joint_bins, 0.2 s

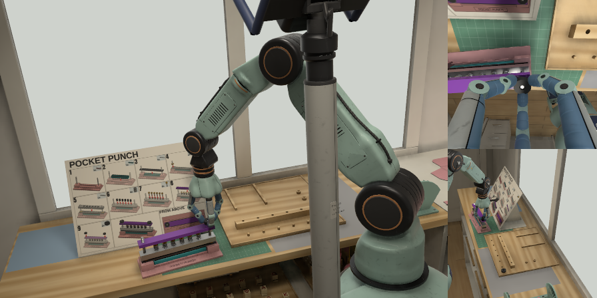R joints -30 30 104 -3 42 163, 432 248 109, 1 1 -100, -66 -75 -1, 21, tips 0 -18 147, 16 9 146, -16 10 146. Torso joints 322. Base. Camera -601 646 787, 84 -38 -38, -44 -90 -7

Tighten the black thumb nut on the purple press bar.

128 128 128 128 128 125 35 128 120 131 138 131 133 120 134 132 128 128 128 128
